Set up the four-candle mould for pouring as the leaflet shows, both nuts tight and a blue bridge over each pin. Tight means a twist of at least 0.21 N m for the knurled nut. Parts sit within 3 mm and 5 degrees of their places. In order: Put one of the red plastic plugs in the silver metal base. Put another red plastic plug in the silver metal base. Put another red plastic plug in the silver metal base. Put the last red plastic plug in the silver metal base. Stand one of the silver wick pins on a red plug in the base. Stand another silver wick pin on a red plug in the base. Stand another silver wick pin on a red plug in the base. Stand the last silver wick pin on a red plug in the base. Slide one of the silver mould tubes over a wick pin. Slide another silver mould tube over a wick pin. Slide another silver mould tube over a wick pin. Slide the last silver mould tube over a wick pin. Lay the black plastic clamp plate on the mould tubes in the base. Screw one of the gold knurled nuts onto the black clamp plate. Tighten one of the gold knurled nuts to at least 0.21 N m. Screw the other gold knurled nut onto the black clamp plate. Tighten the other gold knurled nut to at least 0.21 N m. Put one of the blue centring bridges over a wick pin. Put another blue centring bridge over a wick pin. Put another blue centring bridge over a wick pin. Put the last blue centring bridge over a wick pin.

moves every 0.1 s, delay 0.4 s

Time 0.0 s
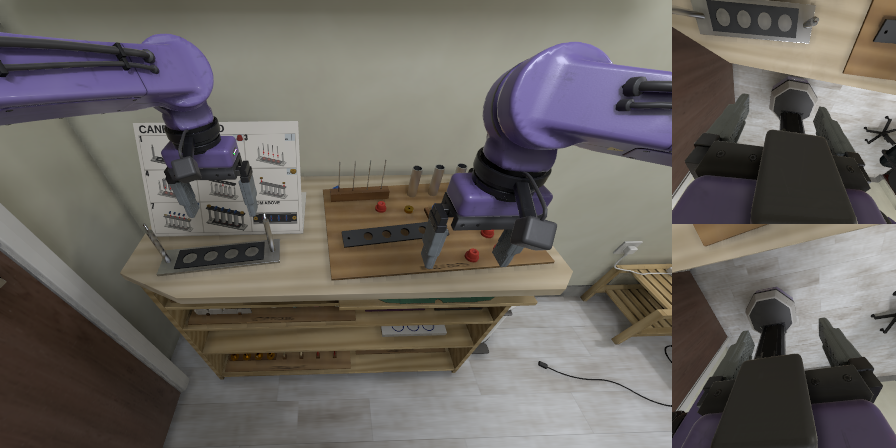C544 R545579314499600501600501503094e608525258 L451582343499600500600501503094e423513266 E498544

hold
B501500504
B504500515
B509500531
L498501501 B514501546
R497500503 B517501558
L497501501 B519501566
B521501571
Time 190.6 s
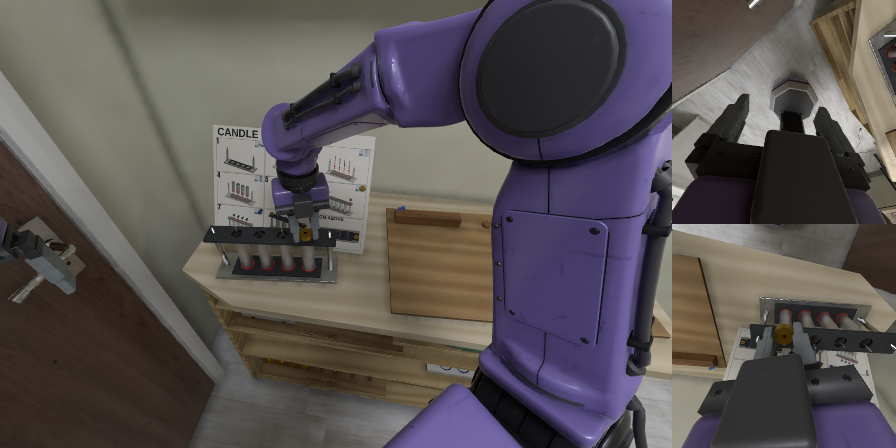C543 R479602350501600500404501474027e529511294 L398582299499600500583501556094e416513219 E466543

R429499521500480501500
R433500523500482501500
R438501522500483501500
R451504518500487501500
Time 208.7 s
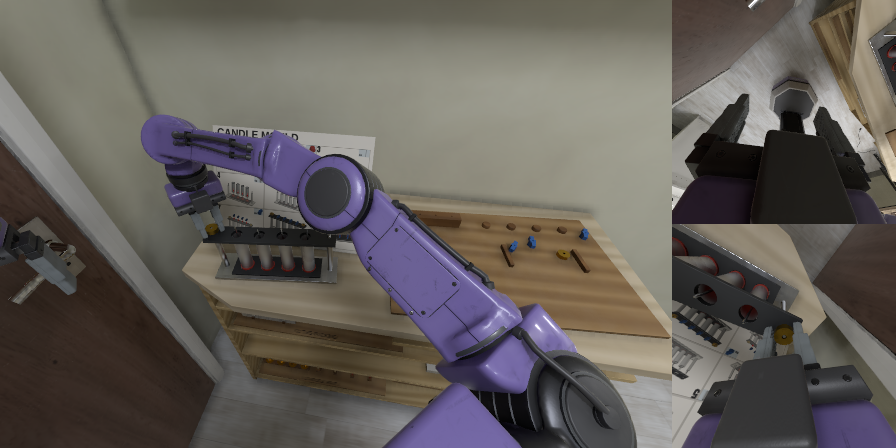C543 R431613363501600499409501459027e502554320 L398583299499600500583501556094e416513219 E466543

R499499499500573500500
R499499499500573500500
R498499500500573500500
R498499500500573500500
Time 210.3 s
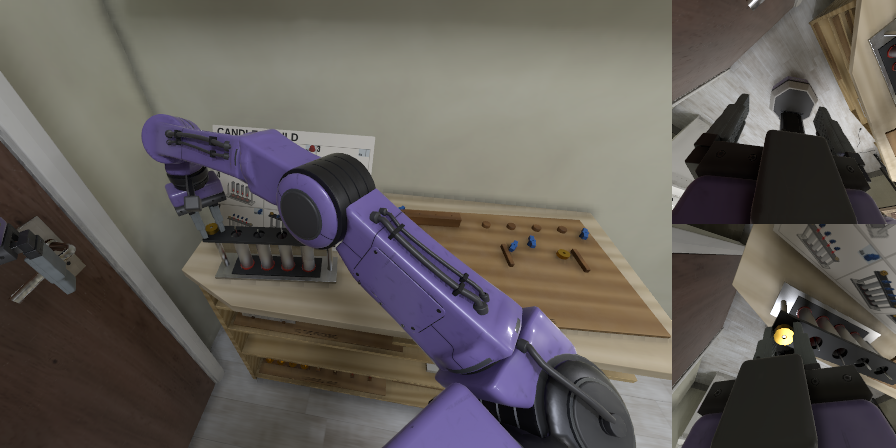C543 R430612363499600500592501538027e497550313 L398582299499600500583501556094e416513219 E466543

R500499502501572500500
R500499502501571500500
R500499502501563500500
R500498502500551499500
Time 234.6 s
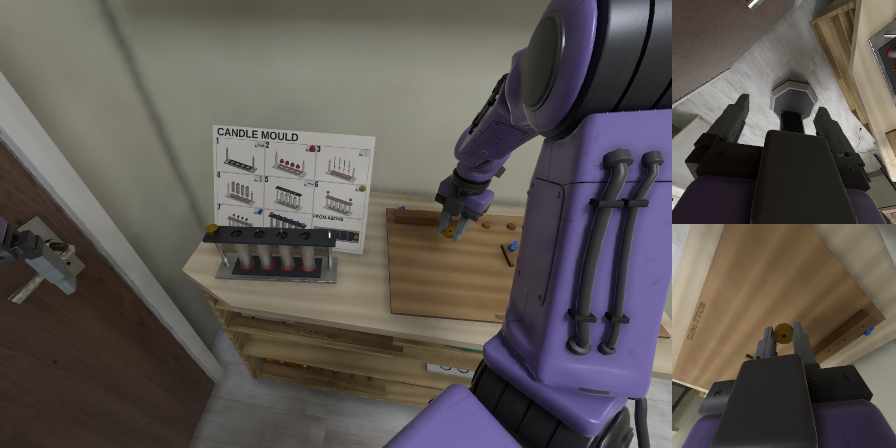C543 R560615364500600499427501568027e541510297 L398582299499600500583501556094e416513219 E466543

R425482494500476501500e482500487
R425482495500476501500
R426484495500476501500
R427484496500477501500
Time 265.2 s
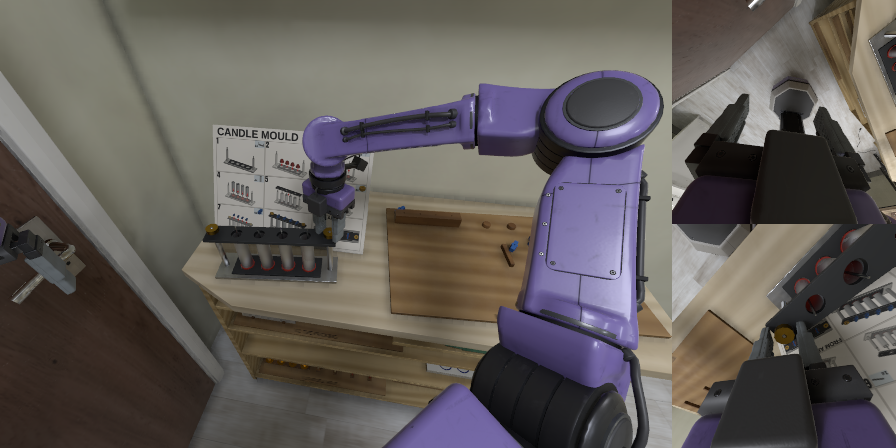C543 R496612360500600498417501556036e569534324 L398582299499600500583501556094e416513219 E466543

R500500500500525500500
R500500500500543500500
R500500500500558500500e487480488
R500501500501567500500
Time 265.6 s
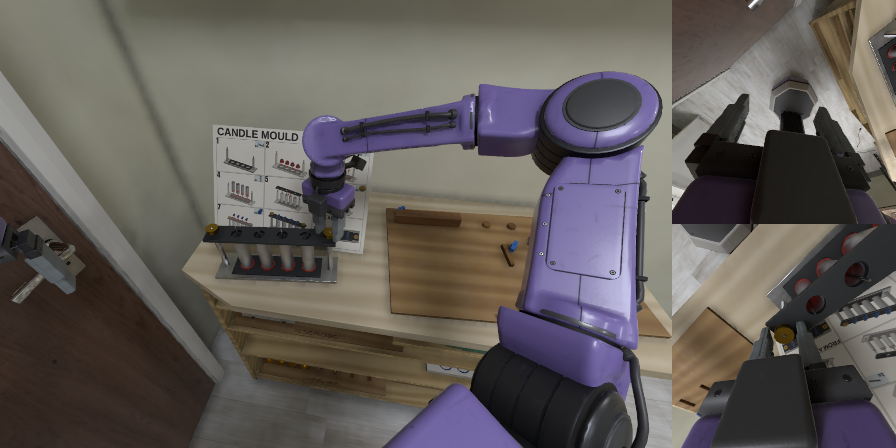C543 R496612360500600498418501557028e568534324 L398582299499600500583501556094e416513219 E466543

R500501500500572500500
R500500500500573499500e476475481
R500500501500573499500
R500500501500573499500
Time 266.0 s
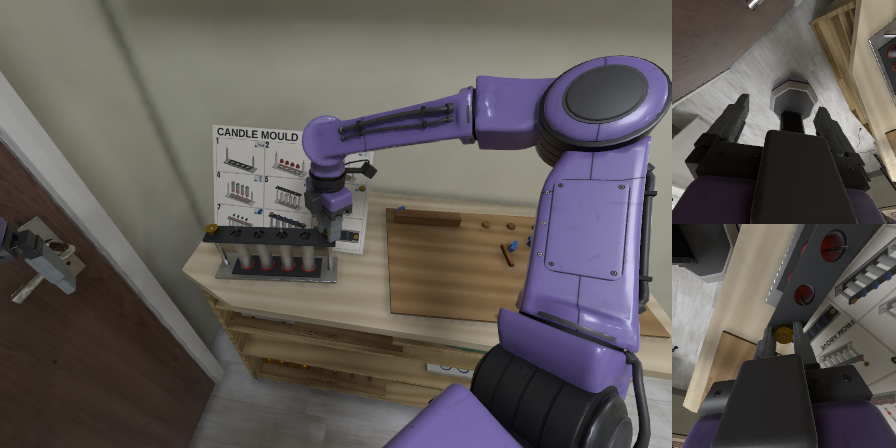C543 R496612360499600498460501591027e565528321 L398582299499600500583501556094e416513219 E466543

R500500501500574499500
R500500501500574500500e468481478
R500500501500574499500
R500500501500573499500
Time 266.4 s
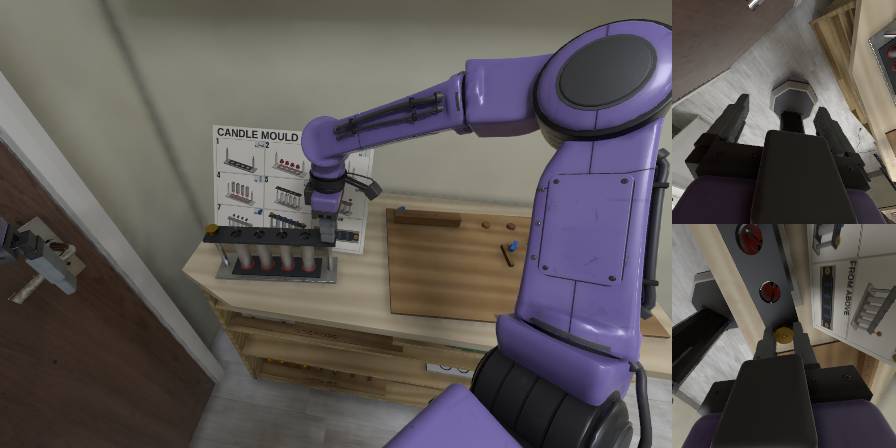C543 R496612360499600499537501593027e557521315 L398583299499600500583501556094e416513219 E466543

R500500501500572499500e466489478
R500500501501564499500
R500500501501554499500
R500500501501547499500
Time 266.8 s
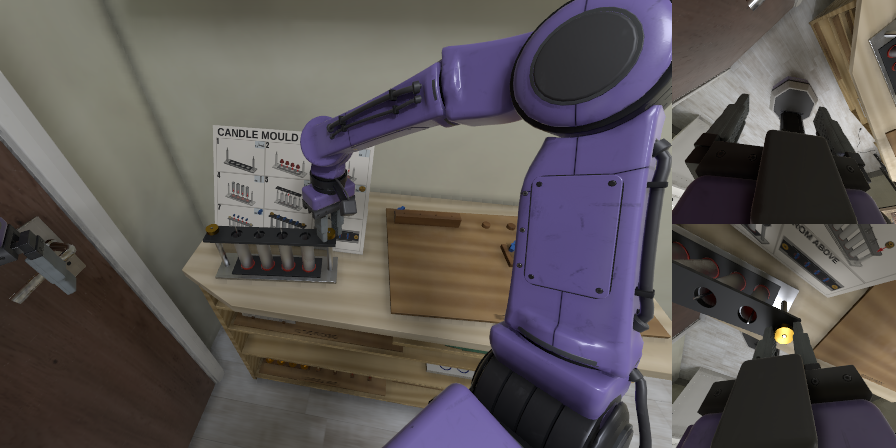C543 R496612360499600500593501538027e546515308 L398583299499600500583501556094e416513219 E466543

R500500501500543499500
R500500501500542499500
R500500501500541499500
R500500501500541499500
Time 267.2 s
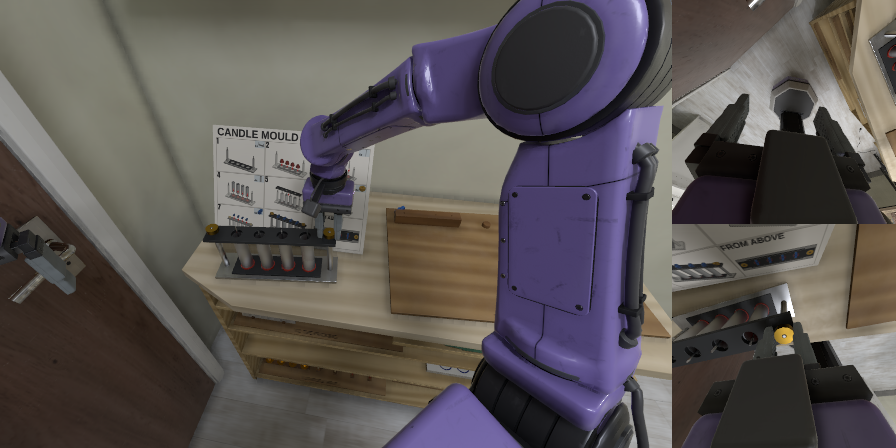C543 R496612360499600500597501474027e538512302 L398582299499600500583501556094e416513219 E466543

R500500501500541499500
R500500501500541499500
R500500500500540499500
R500500500500533499500
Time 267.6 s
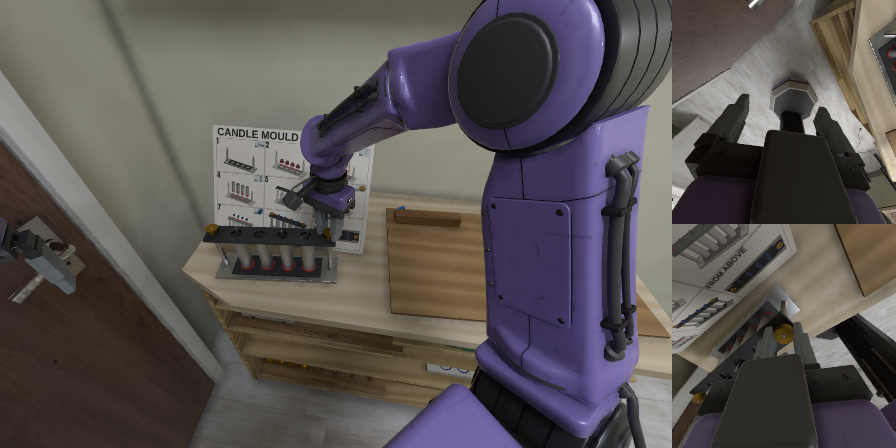C543 R496612361500600500575501434027e531512298 L398582299499600500583501556094e416513219 E466543

R500500500500525500500
R500500500500496500500
hold
hold
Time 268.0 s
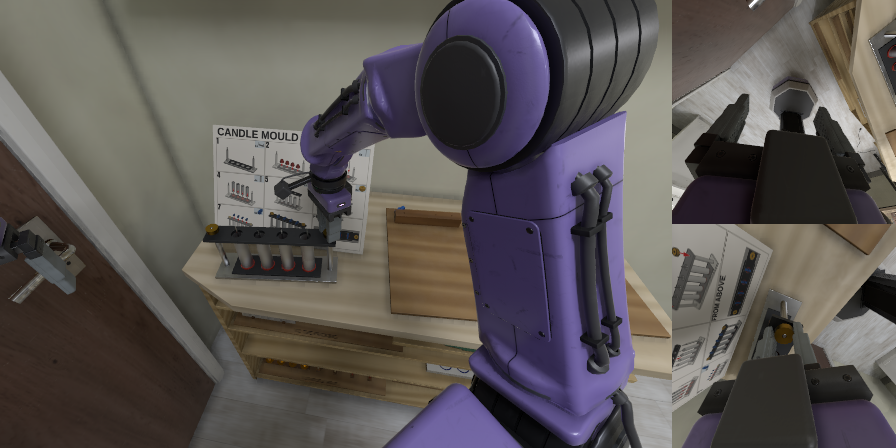C543 R497612360501600500541500409028e525513295 L398582299499600500583501556094e416513219 E466543

hold
hold
R500500500500505500500
R500500500500512500500
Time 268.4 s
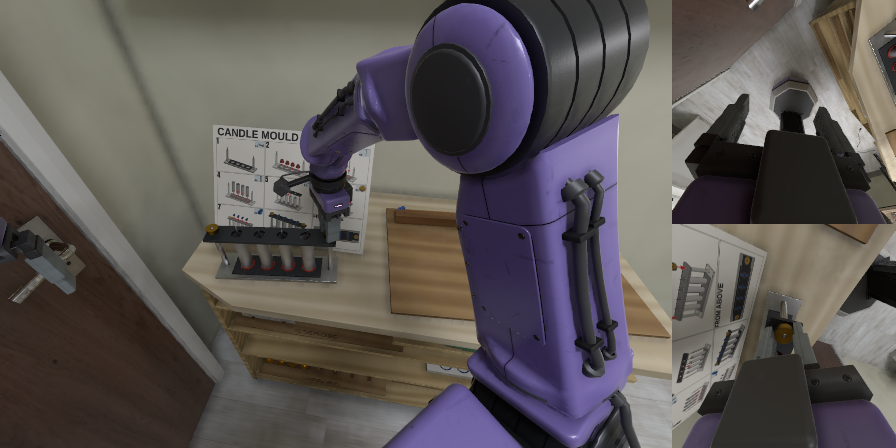C543 R496612360501600500542500409027e525513295 L398582299499600500583501556094e416513219 E466543

R500500500500516500500
R500500500500516500500
R500500500500511500490
hold
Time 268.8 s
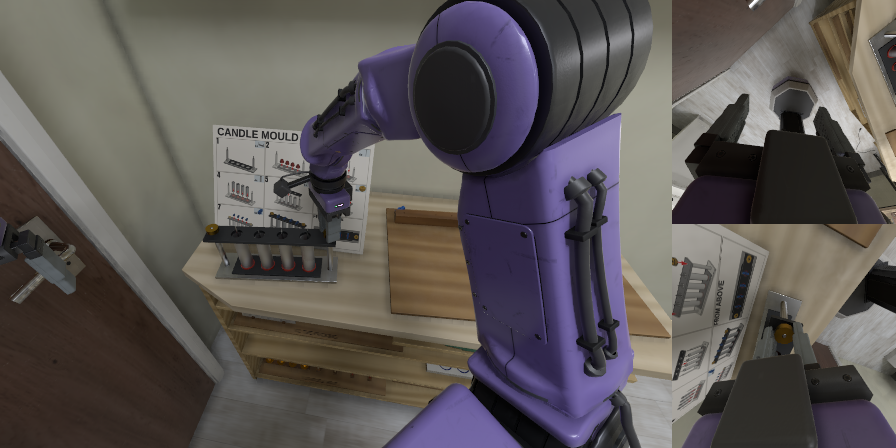C543 R496612360501600500540500408027e525513294 L398582299499600500583501556094e416513219 E466543

hold
hold
hold
hold
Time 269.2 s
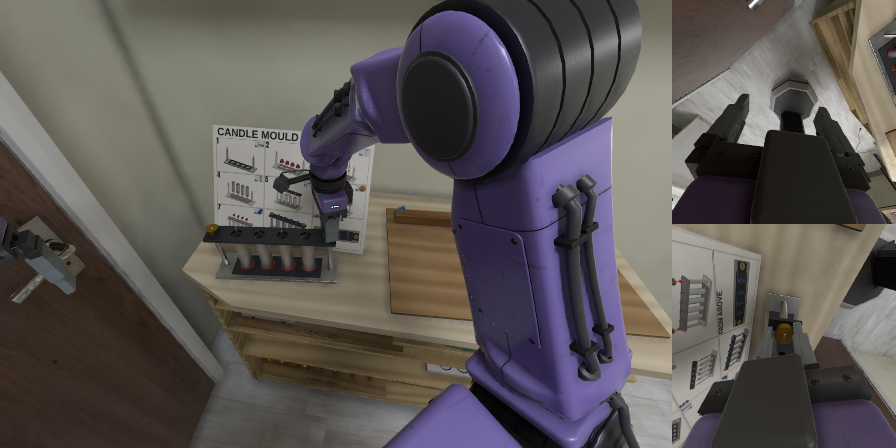C543 R497612360501600500527500404027e523513293 L398582299499600500583501556094e416513219 E466543

hold
R500500500500504500500
R500500500500508500500
R500500500500510500500
R500500500500510500500
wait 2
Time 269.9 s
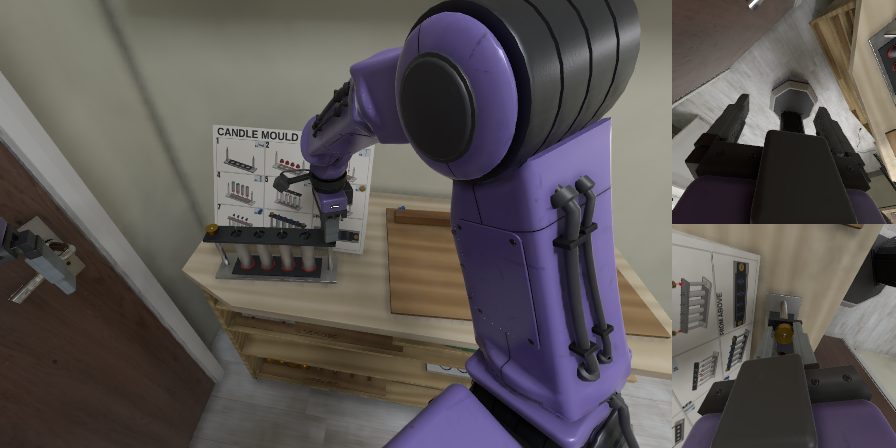C543 R497612360501600500525500403027e522513293 L398582299499600500583501556094e416513219 E466543

hold
hold
R500500500500503500500
R500500500500505500500
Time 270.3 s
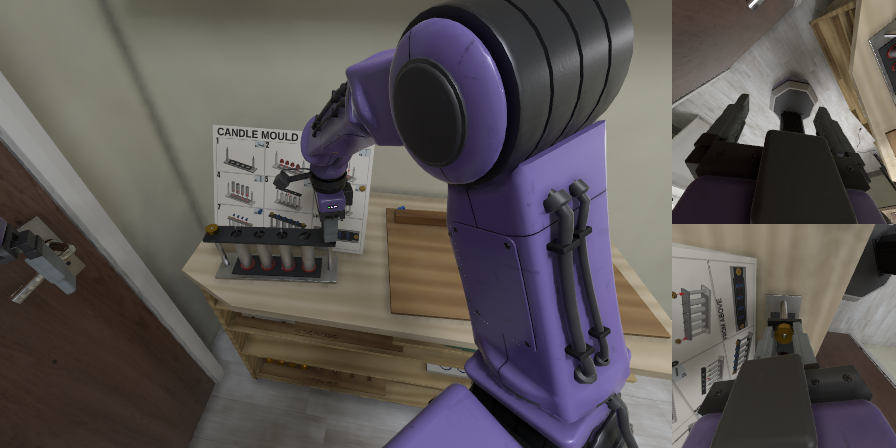C543 R497612360501600500517500401027e522513293 L398582299499600500583501556094e416513219 E466543

R500500500500506500500
R500500500500505500500
R500500500500504500500
hold
hold
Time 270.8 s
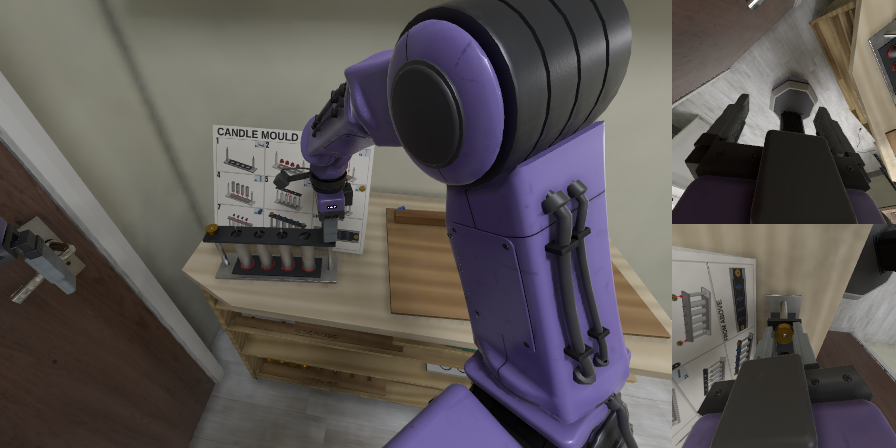C543 R497612360501600500514500401027e521513292 L398582299499600500583501556094e416513219 E466543

hold
R500500500500501500515
R500500500500501500512
hold
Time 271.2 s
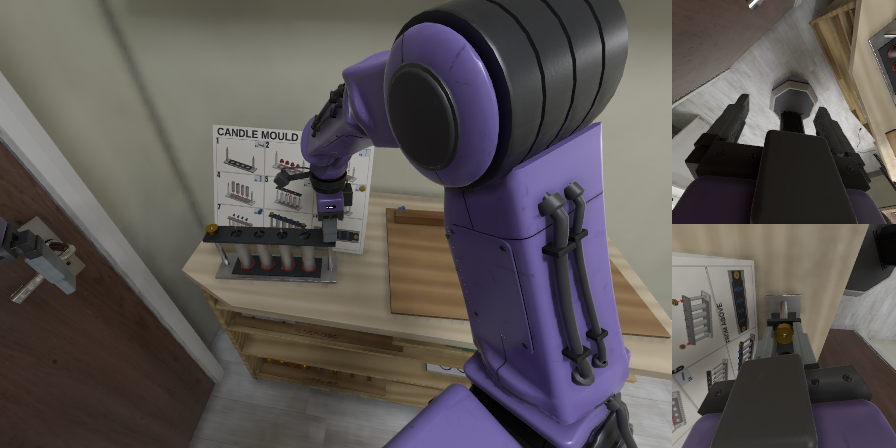C543 R497612360501600500511500401027e521513292 L398582299499600500583501556094e416513219 E466543

hold
R501498500
R501488500
R504479500
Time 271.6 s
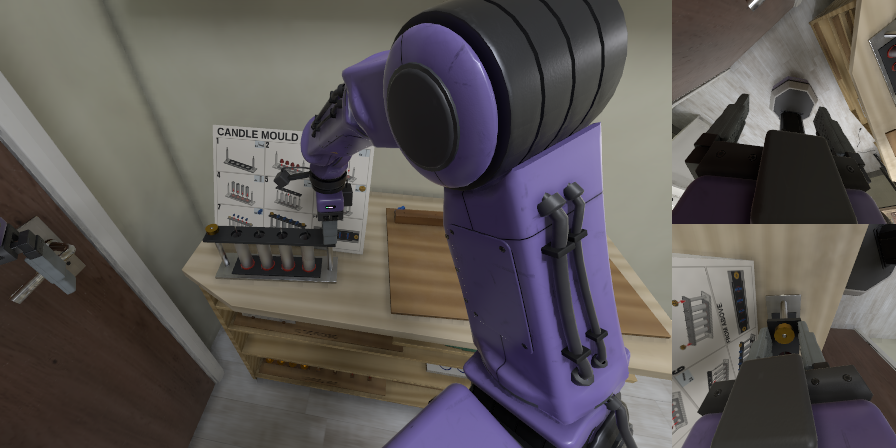C543 R496612360500600500510500400039e521513292 L398582299499600500583501556094e416513219 E466543

R519478503500501500504
R538486505500503500500
R556500507500505500500
R566511509500506500500
R570518510500506500500
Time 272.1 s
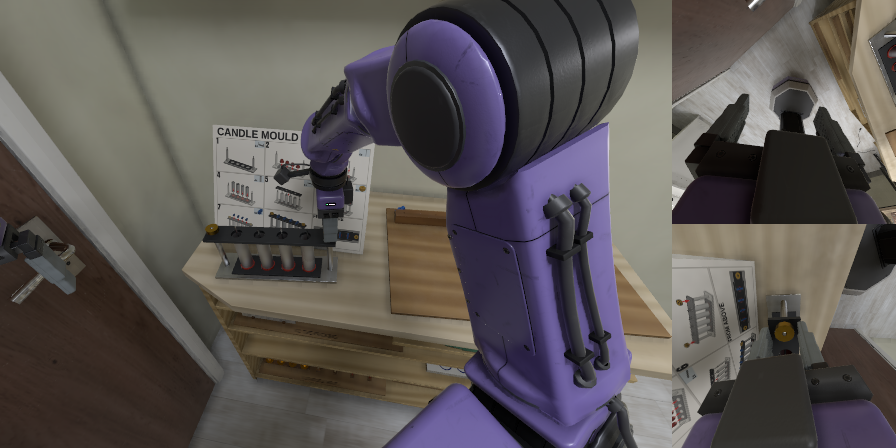C543 R497608360500600500510500400039e522512290 L398582299499600500583501556094e416513219 E466543

R571520510500506500500
R571518510500506499500
R572517511500506499505
R572516511500506499500
